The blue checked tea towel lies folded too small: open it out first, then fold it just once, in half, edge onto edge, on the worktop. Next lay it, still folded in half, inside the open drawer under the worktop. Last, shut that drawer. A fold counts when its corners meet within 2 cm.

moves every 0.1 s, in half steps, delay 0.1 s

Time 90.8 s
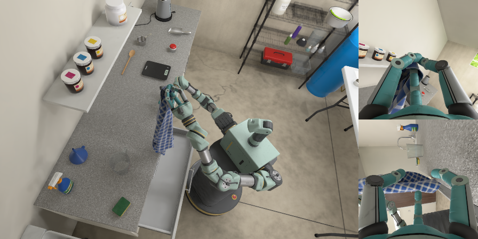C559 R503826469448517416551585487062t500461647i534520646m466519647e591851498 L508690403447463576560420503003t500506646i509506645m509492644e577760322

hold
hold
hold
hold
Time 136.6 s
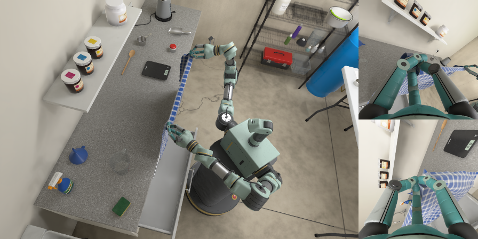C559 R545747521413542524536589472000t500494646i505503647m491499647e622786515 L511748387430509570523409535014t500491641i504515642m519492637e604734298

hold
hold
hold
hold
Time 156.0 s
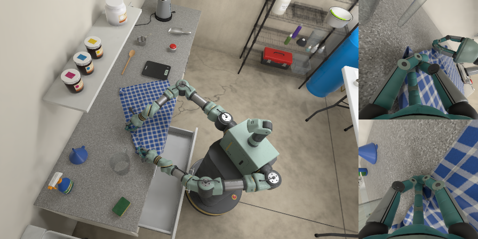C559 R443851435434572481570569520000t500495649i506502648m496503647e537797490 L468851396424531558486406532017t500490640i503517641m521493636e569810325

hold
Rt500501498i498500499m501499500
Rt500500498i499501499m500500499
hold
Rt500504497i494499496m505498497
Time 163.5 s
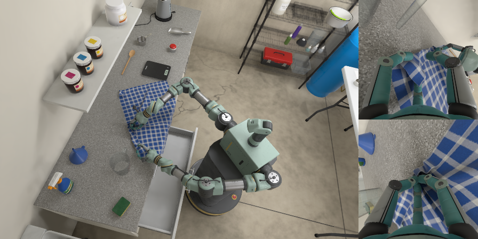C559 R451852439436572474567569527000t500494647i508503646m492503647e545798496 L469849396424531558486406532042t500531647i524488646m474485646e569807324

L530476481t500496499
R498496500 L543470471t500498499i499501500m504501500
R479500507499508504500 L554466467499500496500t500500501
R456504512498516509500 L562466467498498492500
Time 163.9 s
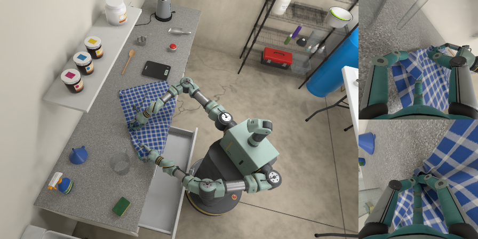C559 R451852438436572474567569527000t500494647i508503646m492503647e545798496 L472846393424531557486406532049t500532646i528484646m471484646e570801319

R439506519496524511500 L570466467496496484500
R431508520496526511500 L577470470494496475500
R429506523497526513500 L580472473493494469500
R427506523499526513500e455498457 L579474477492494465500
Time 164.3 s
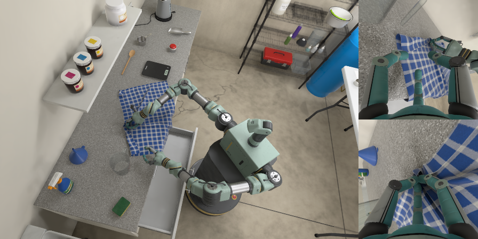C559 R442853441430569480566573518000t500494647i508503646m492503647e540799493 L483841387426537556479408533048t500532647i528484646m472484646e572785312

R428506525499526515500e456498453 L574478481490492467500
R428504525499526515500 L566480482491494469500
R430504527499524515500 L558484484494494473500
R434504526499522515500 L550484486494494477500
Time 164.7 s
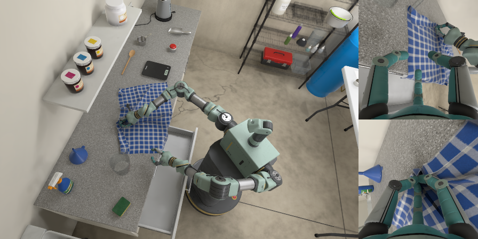C559 R429854446423563491562578508000t500493647i508503646m492503647e534798486 L495838384432553550461415536048t500532647i528484646m472484646e576764315

R440502524501520512500 L535488490496496482500
R446502523501518512500 L519492495
R453502519500516510500
R457502518500516510500
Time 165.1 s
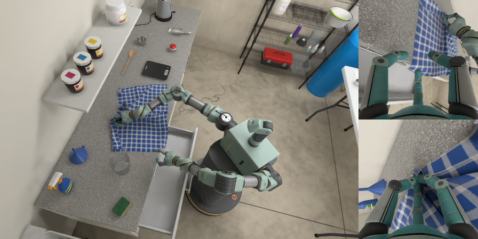C559 R418854450418557500557582501000t500493647i508503646m492503647e529800479 L502837382437562547451421537048t500532647i528484646m472484646e580755318

R462502515500514508500
R468502514500512508500
R480502509
hold
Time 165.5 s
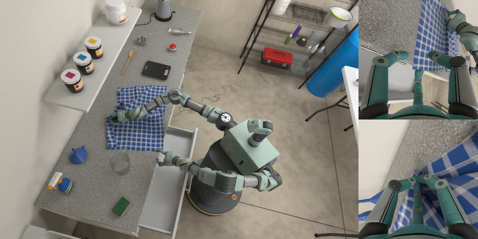C559 R411854453415552506552585496000t500493647i508502646m492503646e525802473 L502837382437562547451421537048t500532647i528484646m472484646e580754318

hold
hold
R504500499
hold
Rm533482470
hold
L502498500
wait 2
R503500497t500525482i470485474m529484474
R501498498t500506493i488495489m512494489
Rt500483499i511508499m489508499
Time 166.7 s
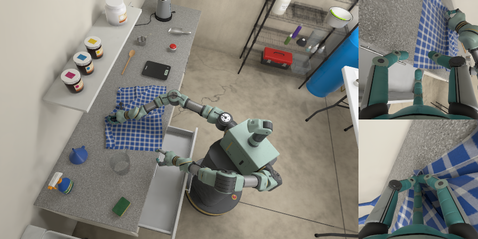C559 R409854454414551508551586495000t500493647i508502646m492503646e524803472 L502837382437562547451421537048t500532647i528484646m472484646e580754318

R501496498t500476500i519514501m481513501 L502498500
R501492498t500473502i522516503m477514503
Rt500487501i517512502m482512502
R502496500t500497500i512510501m488509501
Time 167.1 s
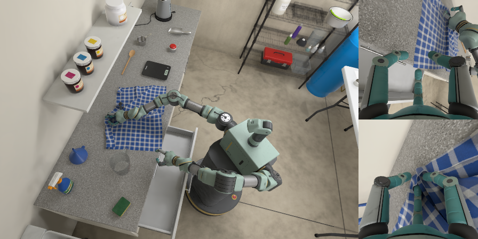C559 R408854453414551508551586495036t500471646i522511646m478511646e524803471 L502837382437562547451421538048t500532647i528484646m472484646e580755318

Rm492508501
R500500502i506507501m494507501
R502500501i504507501
R502498500i503506501m497506501
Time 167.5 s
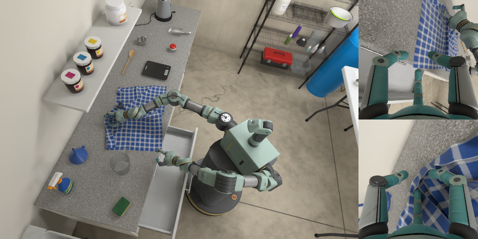C559 R408853453414551508551586495052t500468646i531516646m469516646e523803471 L502837382437562547451421537048t500532647i528484646m472484646e580755319

R502498500i501506501m499506501
R502498500
R502494501i500504501m500504501
R507474503i499503501m501503501
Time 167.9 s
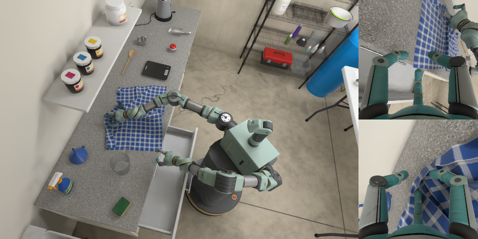C559 R408852453414551508551586495054t500468646i531518646m468518646e523802471 L502837382437562547451421538048t500532647i528484646m472484646e580755319

R512450509500502500500m502502501
R525430529500504500500i498500501m503499501
R538424555500508500500i497496500m503496500
R549436585500514502500m502496499
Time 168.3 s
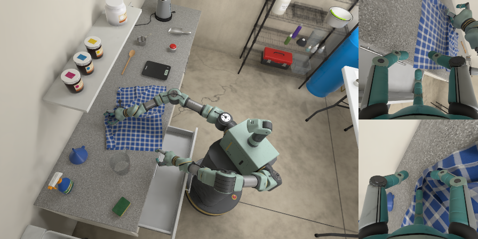C559 R409847455415551508551586495054t500468646i530521647m470520647e525800474 L501837382437562547451422538048t500532647i528484646m472484646e580755318

R556452606500518502500i498496499
R559466620500520502500
R558472626500522502500
R555478629500522502500
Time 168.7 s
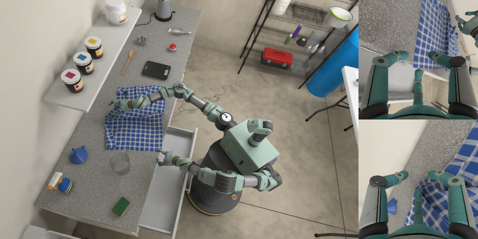C559 R418837474416551517550586490048t500468646i528516647m472516646e536797488 L502837382437562547451421537048t500532647i528484646m472484646e580755318

R551484630500522502500
R545492631500522502500
R539502632500524500500
R534506626500522500500
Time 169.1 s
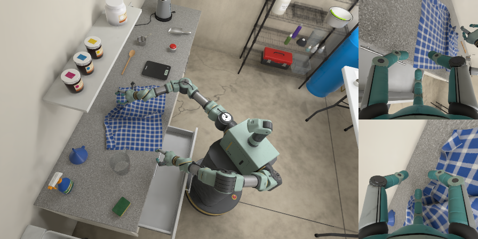C559 R425835493418550527548587485048t500468646i528516646m472516646e543797495 L502837382437562547451421537048t500532647i528484646m472484646e580755318

R529508614500520500500
R527504596500516500500
R523502581500514500500
R516500552500510500500
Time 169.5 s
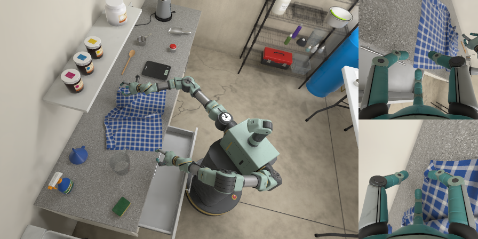C559 R430837514421550536545587479048t500468646i528516646m472516646e547798498 L502837382437562547451422538048t500532647i528484646m472484646e580755318

R510498526
hold
hold
hold
hold
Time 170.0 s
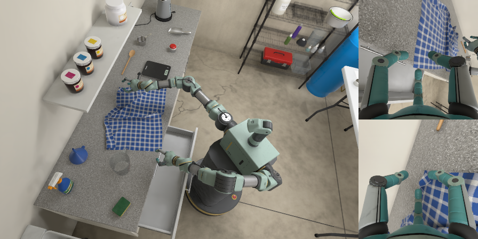C559 R432838520423550539545586477048t500468646i528516646m472516646e548798499 L502837382437562547451421537048t500532647i528484646m472484646e580755318

Le494514493
hold
Le493522481
Le493522481
Le493526477
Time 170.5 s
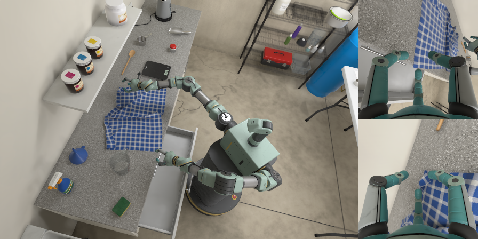C559 R432838520423550539545586477048t500468646i528516646m472516646e548798499 L502837382437562547451421538048t500532647i528484646m472484646e580756316

Le493526479
Le493528477
Le492532475
Le491538471
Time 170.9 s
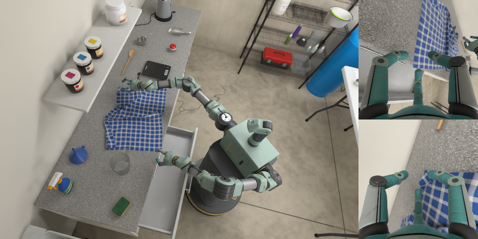C559 R432838520423550539545586477048t500468646i528516646m472516646e548798499 L502837382437562547451422537048t500532647i528484646m472484646e579760312

Le493544469
Le492554465
Le491564463
Le491576461
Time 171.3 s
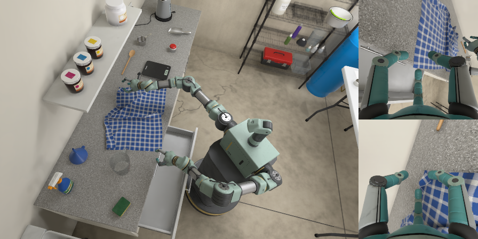C559 R432838520423550539545586477048t500468646i528516646m472516646e548798499 L501837382437562547451422537048t500532647i528484646m472484646e578767305

L504498501e491586463
Le493602463
Le495610468
Le496618476
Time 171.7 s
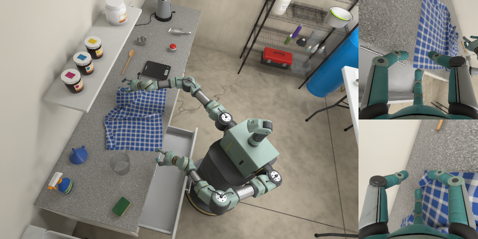C559 R432838520423550539545586477048t500468646i528516646m472516646e548798499 L502837382437562547451422538048t500532647i528484646m472484646e577780298

Le499620488
R504498499 L502498501e500618500
R501504498 L498506517e494590520
R499512496 L494514534500498500500
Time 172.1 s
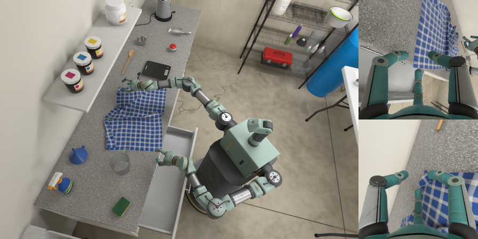C559 R432838520423550540545586477048t500468646i528516646m472516646e548797499 L502837382438562547451422538048t500532647i528484646m472484646e577799295

R494518493 L490522552
R494524493 L488526560498496499500
R494526491 L486530565
R496526491 L487530567
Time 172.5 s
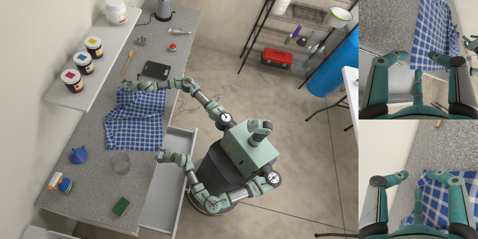C559 R431841520423550539545586477048t500468646i528516646m472516646e546799498 L500840389437563547450422537048t500532647i528484646m472484646e575807302

R494524491 L487530565500498498500
R494524491 L488530564500498498500
R494526491 L488530564500496498500
R496526491 L488530562
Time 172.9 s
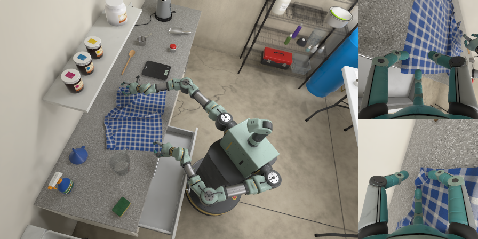C559 R429846518423550539545587477048t500468646i528516646m472516646e543800495 L497847401438564545448423538048t500532647i528484646m472484646e571810316

R499524494 L492526545
R501518496 L497520523
R503516497e483500488 L503518503
R504514499 L503516497
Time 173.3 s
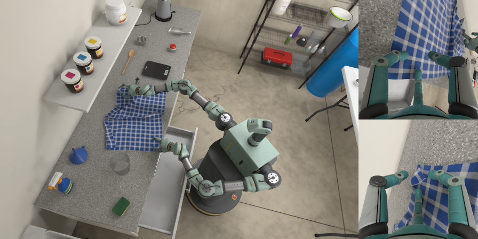C559 R428851518423550539545586477048t500468646i528516646m472516646e542801494 L495851408438564544447423537048t500532647i528484646m472484646e570812323

R506508515502500501500 L501512487500498500500
R508504535503502503500 L497504478
R512502551 L493502471498496500500
R511500557503502503500 L492500467498496500500i501497501
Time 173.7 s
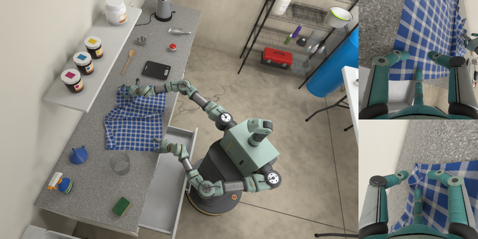C559 R428853520423549540544587478047t500468646i527515646m472515646e541801493 L495853407437564544447423536047t500532647i527486646m472486646e570813322

R511498557503502503500 L490500465498496500500m501497501
R511498557503502505500i502502501m501502501 L489500463500496500500i502496501m501496501
R511498555i502503501 L490500465500496500500
R511498555503502505500 L491500463500494500500i503495502m501495501
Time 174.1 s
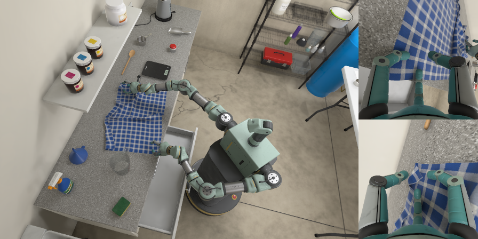C559 R429853529422547542542588478047t500468646i527514646m472515646e542801494 L493853402436564543447423536046t500532647i526486646m472486646e571813319

R511500555m501503500 L492500465
R511500557503502505500m501503500 L492502465498496500500m501495501
R511502557i502503500 L492502465498496500500i503495501
R510498553503502505500 L492502465i503495501
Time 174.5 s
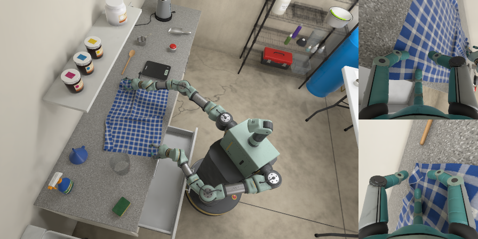C559 R431853538421545543539589479047t500468646i527515647m472515647e541803493 L491853397435564541446423534047t500532647i527485647m472485647e571813316

R511486537i502504501m501504500 L494494475500496500500m500495500
R508474519i502505501 L496484484i503495501
R509462502 L501474494i503495501m500495500
R509456494i501500500m499500500 L503468497
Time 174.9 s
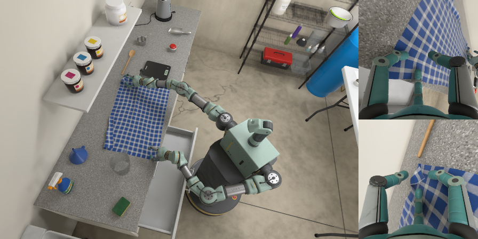C559 R432851546421543544537591479049t500468646i528517647m473518647e540804492 L490852393435564540445423533049t500532647i528483647m473483647e572812313

R511452493i499498500m499498500 L505464497i500501500m499502500
R510456491 L503466497i498503499m499503500e497486505
R509468494 L504476499m500503500e497494507
Rm500499500
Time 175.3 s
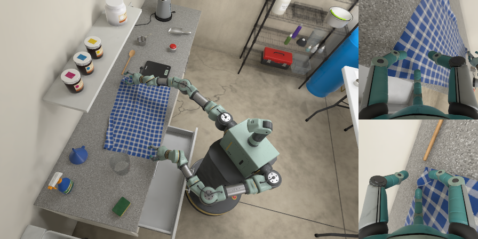C559 R432845546421542544537591480049t500468646i528517647m472517647e543801495 L490848392434564540445423533051t500532647i529482647m472482647e571809312

Li499501500
Li500501500m500501500
L504496499
hold
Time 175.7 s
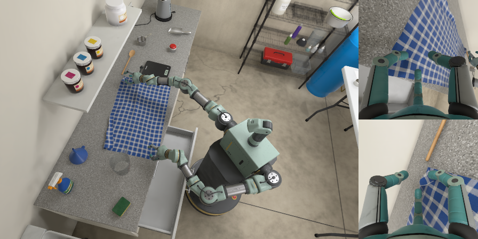C559 R432843545421542544537591480048t500468646i528516647m472516647e544800496 L489846392434564540445423533048t500532647i528484647m472484647e571809313

hold
R507496496
R509496494 L503496497
R511496493
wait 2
